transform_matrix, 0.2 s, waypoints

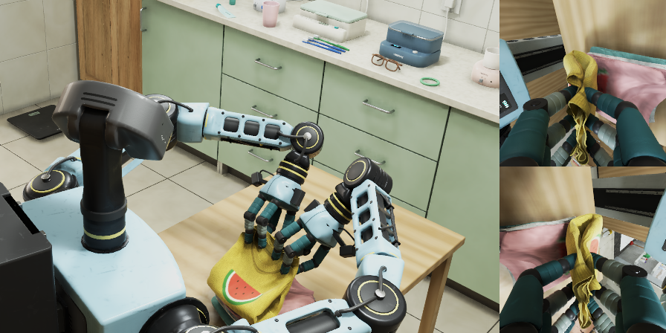R 419 4 951, -59 25 -77, -79 3 62, 2, tips 19 -8 127, 19 10 129, -19 10 129, -19 -6 127. L 422 86 951, -62 -20 -76, 78 -3 -62, 0, tips 16 6 131, 19 -10 132, -19 -10 129, -19 6 127. Base. Camera -321 -799 1766, 54 68 -49, 80 -59 7
right matrix: -0.175 -0.787 -0.592 0.419 -0.969 0.029 0.247 0.004 -0.177 0.616 -0.767 0.951; gripper: 0.002; thumb: 0.019 -0.008 0.127; index: 0.019 0.010 0.129; middle: -0.019 0.010 0.129; ring: -0.019 -0.006 0.127
left matrix: -0.101 0.781 -0.616 0.422 0.979 -0.030 -0.200 0.086 -0.175 -0.624 -0.762 0.951; gripper: 0.000; thumb: 0.016 0.006 0.131; index: 0.019 -0.010 0.132; middle: -0.019 -0.010 0.129; ring: -0.019 0.006 0.127
base: 0.000 0.000 0.000

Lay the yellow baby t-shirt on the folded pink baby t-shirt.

right matrix: -0.175 -0.783 -0.597 0.426 -0.969 0.028 0.247 0.003 -0.177 0.622 -0.763 0.947; gripper: 0.000; thumb: 0.018 0.012 0.115; index: 0.019 -0.026 0.102; middle: -0.019 -0.026 0.102; ring: -0.019 0.025 0.103
left matrix: -0.102 0.781 -0.617 0.430 0.980 -0.029 -0.199 0.086 -0.173 -0.624 -0.762 0.947; thumb: 0.019 -0.025 0.110; index: 0.019 0.035 0.095; middle: -0.019 0.026 0.103; ring: -0.019 -0.026 0.102
